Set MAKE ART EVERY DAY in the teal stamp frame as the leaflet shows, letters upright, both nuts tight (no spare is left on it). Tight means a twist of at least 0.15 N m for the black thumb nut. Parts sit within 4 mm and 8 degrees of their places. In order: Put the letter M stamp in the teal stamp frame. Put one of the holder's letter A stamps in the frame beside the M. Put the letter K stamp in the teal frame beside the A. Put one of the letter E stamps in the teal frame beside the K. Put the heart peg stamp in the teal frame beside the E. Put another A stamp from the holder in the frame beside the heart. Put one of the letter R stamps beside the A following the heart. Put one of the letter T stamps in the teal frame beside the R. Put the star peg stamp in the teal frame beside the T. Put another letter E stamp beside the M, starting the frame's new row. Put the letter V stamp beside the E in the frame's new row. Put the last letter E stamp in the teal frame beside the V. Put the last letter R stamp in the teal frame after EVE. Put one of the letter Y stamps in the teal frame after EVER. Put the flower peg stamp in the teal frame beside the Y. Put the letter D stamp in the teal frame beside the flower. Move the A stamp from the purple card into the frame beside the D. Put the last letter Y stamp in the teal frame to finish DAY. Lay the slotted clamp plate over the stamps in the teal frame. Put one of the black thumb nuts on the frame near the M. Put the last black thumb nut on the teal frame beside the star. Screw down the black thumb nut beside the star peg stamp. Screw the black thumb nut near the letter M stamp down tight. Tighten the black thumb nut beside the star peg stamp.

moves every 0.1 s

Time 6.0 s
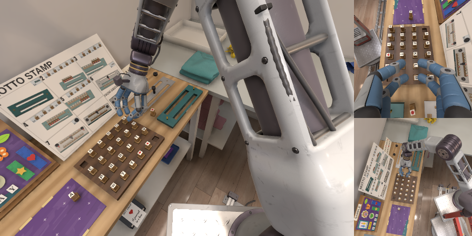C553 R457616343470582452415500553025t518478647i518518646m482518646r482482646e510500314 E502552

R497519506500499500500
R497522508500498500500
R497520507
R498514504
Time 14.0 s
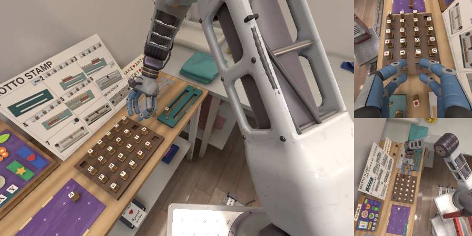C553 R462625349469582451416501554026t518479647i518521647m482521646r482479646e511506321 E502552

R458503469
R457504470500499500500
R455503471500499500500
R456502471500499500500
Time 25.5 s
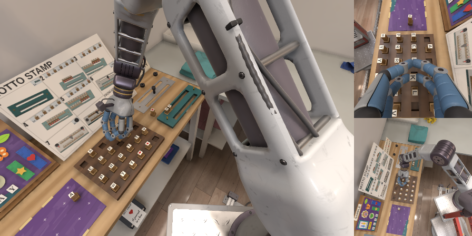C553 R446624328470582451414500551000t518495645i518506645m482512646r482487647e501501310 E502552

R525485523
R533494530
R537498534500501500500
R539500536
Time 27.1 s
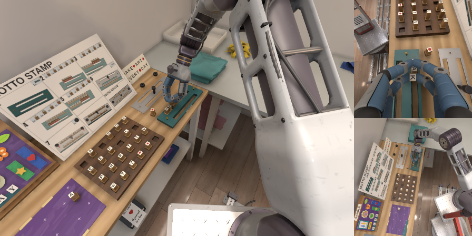C553 R494629374468582452417501556000t518495645i518506645m482512646r482488647e529516335 E502552

hold
hold
hold
R499503501500499500500
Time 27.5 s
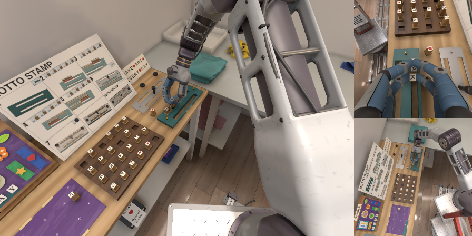C553 R493631374468582452417501556000t518495645i518506645m482512646r482488647e529517335 E502552

R498505501500498499500
R498507501
R499507501
R500508501
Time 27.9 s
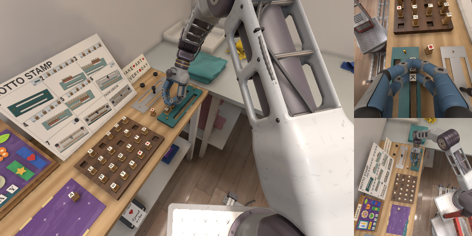C553 R493634375470582452416501555000t518495645i518506645m482512646r482488647e528519336 E502552

R500507499
R500506499t500509495i500485492m500481491r500520491
R500505499t500500499i500497498m500491497r500509497
R500503499t500494501i500505501m500499500r500502500
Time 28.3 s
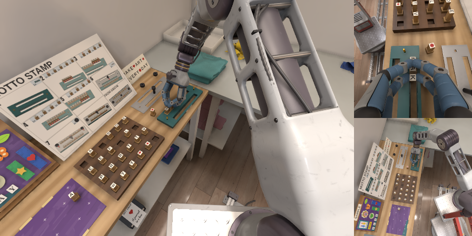C553 R493636374470582452416501555000t518493646i518506645m482512647r482487647e528520337 E502552

Rt500494501i500506501m500499500r500501500
Rt500496501r500502499
Rr500503499
Rt500498500i500503500m500499499r500502499
Rt500495500i500506500m500503499r500498499
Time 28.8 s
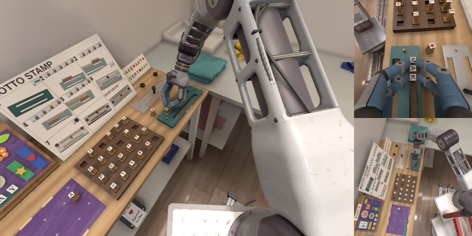C553 R493636374470582452416501555007t518488647i518512646m482514647r482486647e528520337 E502552

R500501500t500493500i500507500m500505499r500496499
Rt500495500m500505499r500495499
R500500500m500503500r500497500
R500496500
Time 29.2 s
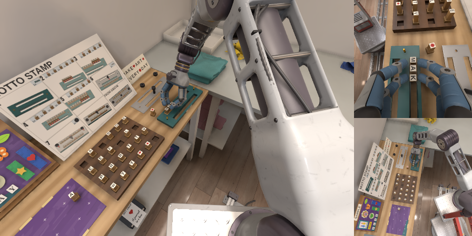C553 R493636374470582452416501555020t518482647i518518646m482518646r482482646e528521337 E502552

R500492500t500498500i500502500m500502500r500498500
R500482500t500497500i500503500m500502500r500497500
R499474500m500502500
R492473496
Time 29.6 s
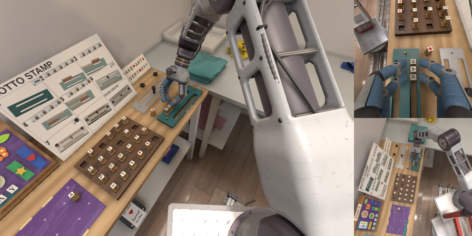C553 R493629374470582452416501555025t518480647i518520646m482520646r482480646e528516335 E502552

R482480492
R469490486499499500500
R459498482
R452503479500499501500
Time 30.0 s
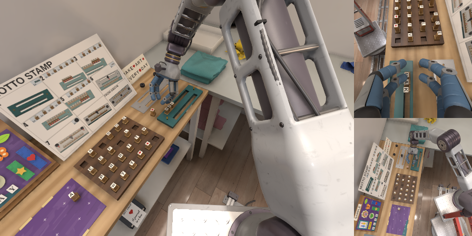C553 R481624369470582451416502554026t518479647i518521646m482521646r482479646e522512330 E502552

R450502478501499501500
R449502477500498501500
R449502477
R451502479500499500500
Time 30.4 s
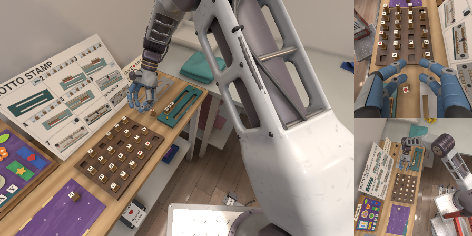C553 R460625359471582451415501552026t518479647i518521646m482521646r482479646e510513326 E502552

R455502481
R466502485500499501500
R479501490
R490499495
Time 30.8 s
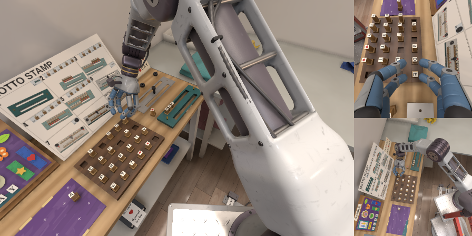C553 R446626353471582450414501551026t518479647i518521646m482521646r482479646e502514322 E502552

hold
hold
hold
R500506501
R500512501501501500500
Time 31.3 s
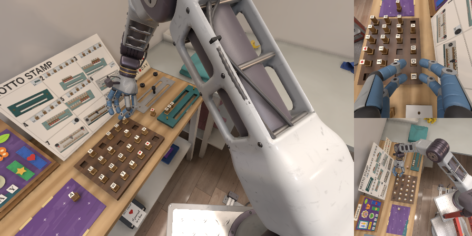C553 R445626353471582450414500551026t518479647i518521646m482521646r482479646e501514322 E502552

R499516501
R499516501t500502500i500499500m500499500r500501500
R499516501t500505500i500496500m500496500r500504500
R500512500
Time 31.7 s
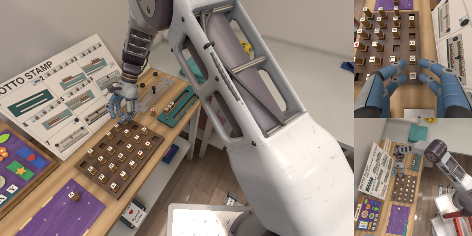C553 R444633353470582451414500552023t518481647i518520646m482520646r482480646e500518324 E502552

R500507500t500505500i500496500m500496500r500504500
Rt500505500i500496500m500496500r500504500
R500500500t500505500i500496500m500496500r500504500
Rt500505500i500496500m500496500r500504500
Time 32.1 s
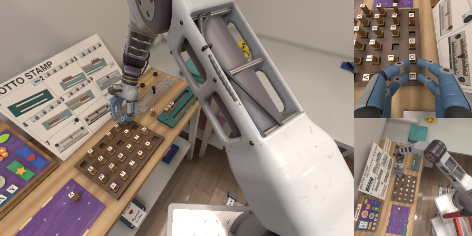C553 R444635353470582451414500552012t518488647i518515646m482515646r482485646e500519325 E502552

Rt500505500i500496500m500496500r500504500
Rt500505500i500496500m500500501r500499500
Rt500505500i500495500m500501500r500499500
Rt500504500i500495500
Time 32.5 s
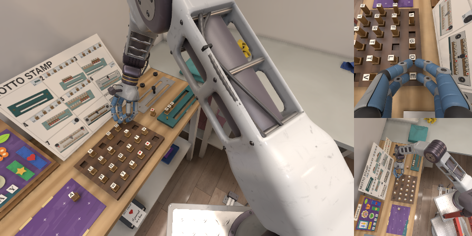C553 R444635353470582451414500552001t518494647i518511646m482514647r482485647e500519325 E502552

Ri500495500m500500499
Ri500495500
R500499500t500503498i500496498m500495498r500505498
R500491500t500509496i500488494m500486495r500514495
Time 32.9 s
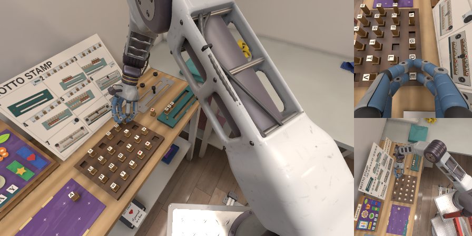C553 R444635353470582451414500552000t518495647i518508647m482514646r482485647e500519324 E502552

R501480501t500515492i500480488m500478490r500522490
R504470503t500517490i500476486m500476488r500524488
R509467506t500516491i500477487
R520474511
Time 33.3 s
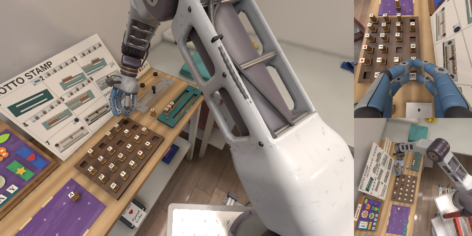C553 R446624354470582452415500552000t518497646i518507646m482512646r482487646e503513322 E502552

R532485516499501500500m500477489
R541494520
R545497521500501500500
R547500523500501500500
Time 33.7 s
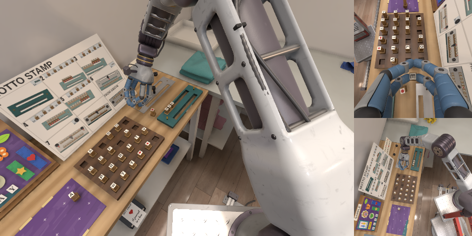C553 R462620362469582452415500553000t518497646i518507646m482511646r482487646e512510325 E502552

R547500525500501500500
R548501526
R549500526500501499500
R548501523
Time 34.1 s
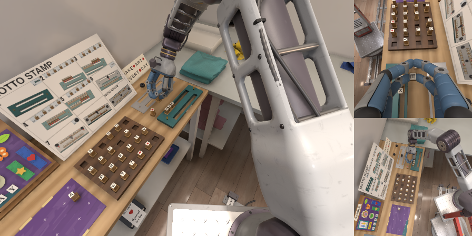C553 R482620373469582452416500554000t518497646i518507646m482511646r482487646e523512330 E502552

R544504520500501500500
R532513514500501500500
R519522509
R507524504
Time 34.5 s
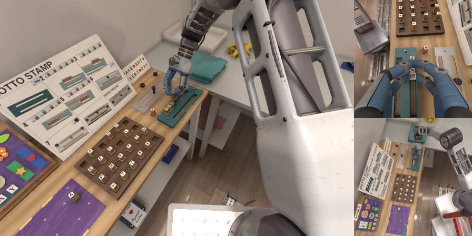C553 R496625379468582452417500556000t518497646i518507646m482511646r482487646e531516335 E502552

R502520502
R500511501
hold
hold
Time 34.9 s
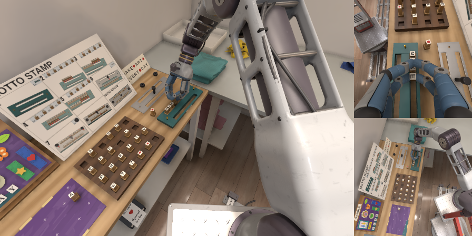C553 R496630380468582452417500555000t518497646i518507646m482511646r482487646e531520337 E502552

R500503501499500500500
R501507501498500501500
R501508501498500501500
R500506501
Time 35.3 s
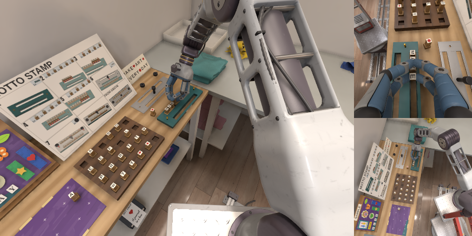C553 R496632380467581450417500555000t518497646i518507646m482511646r482487646e531522339 E502552

R499506500
R499507499r500523489
R500507499t500510494i500483491m500482492r500518492
R500506499t500500499i500495498m500492498r500509498
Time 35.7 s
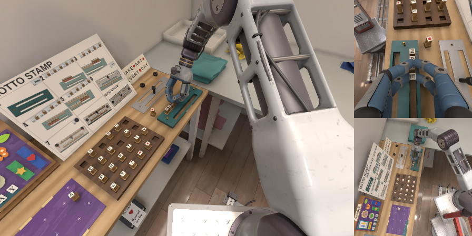C553 R496635380467581450417501555000t518497646i518507646m482511646r482487646e531524339 E502552

Rt500493501i500503501m500499501r500502501
R500501499t500493501i500505501m500500501
Rm500499500
Rm500498499
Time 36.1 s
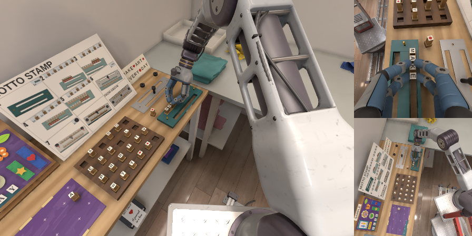C553 R496636379467581450417500555005t518489647i518510647m482514647r482486648e531524340 E502552

Rt500498500i500502500r500503499
R500501500t500495500i500504500m500501499r500499499
Rt500493500i500506500m500504499r500496499
R501501500t500495500m500505499r500495498
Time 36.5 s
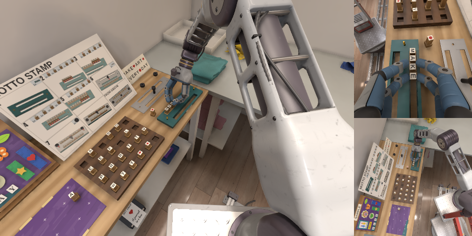C553 R496636379467581450417500555016t518483647i518515647m482516646r482484647e531525340 E502552

Ri500504500r500496499
R500497500m500502500r500498500
R499492500t500499500i500502500m500501501r500498501
R500482500t500497500i500503500m500503501r500497501
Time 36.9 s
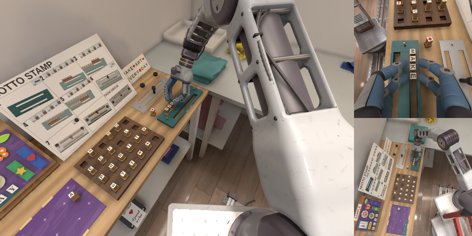C553 R496634379467581450417500555021t518482647i518518647m482519647r482481646e531524339 E502552

R500474498
R496474491m500502500
R491481482
R485490471500499500500
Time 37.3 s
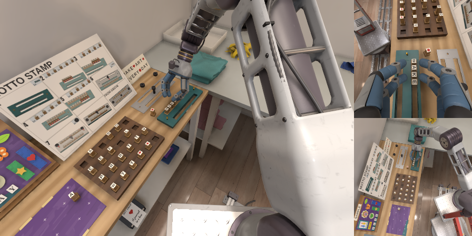C553 R494624374467581451417500555025t518479647i518521647m482521647r482479647e530515334 E502552

R481498462
R478503455
R479504453500499500500
R478503452
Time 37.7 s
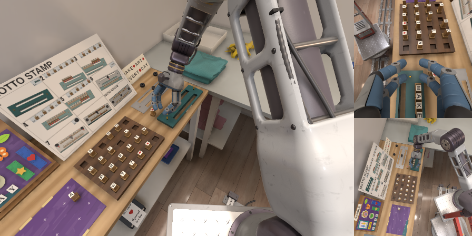C553 R485626356468581450416500554025t518479647i518521647m482521647r482479647e525506327 E502552

R477502452501499499500
R477501452501499499500
R478500452
R477500452500499500500
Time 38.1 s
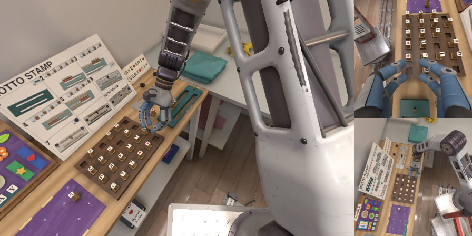C553 R476626335470582451415500553025t518479647i518521647m482521647r482479647e518498317 E502552

R477500453
R479500456500498500500
R483500461
R487500471
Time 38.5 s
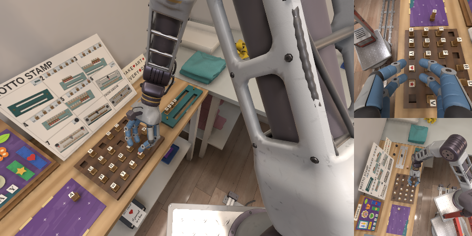C553 R468626318471582451414500552025t518479647i518521647m482521647r482479647e512494309 E502552

R491500481
R495500491
R499500497
hold
hold
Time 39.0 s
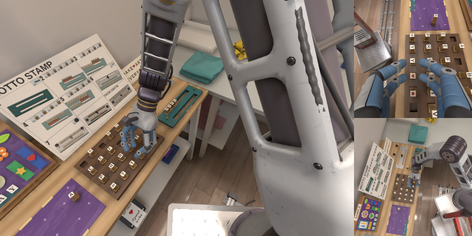C553 R466626314471582451414500552025t518479647i518521647m482521647r482479647e510493306 E502552

R501505499
R501511498
R501515498
R501515499t500502500i500498500m500498500r500502500
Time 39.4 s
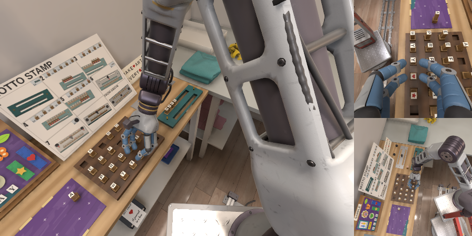C553 R466630314471582451414500552025t518479647i518521647m482521647r482479647e509495308 E502552

R502514500t500506500i500494500m500494500r500505500
R501511500
R500506500t500506500i500494500m500494500r500505500
Rt500506500i500494500m500494500r500506500
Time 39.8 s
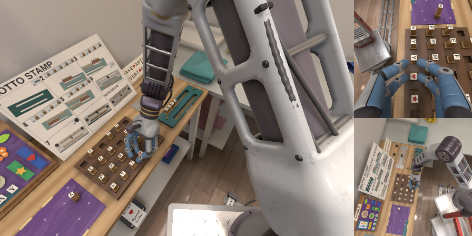C553 R467635313471582451414500552014t518485647i518515647m482516647r482484647e507498311 E502552

Rt500505500i500494500m500494500
Rt500505500i500494500m500494500r500506500
Rt500505499i500494499m500499499r500501499
Rt500505500i500494500
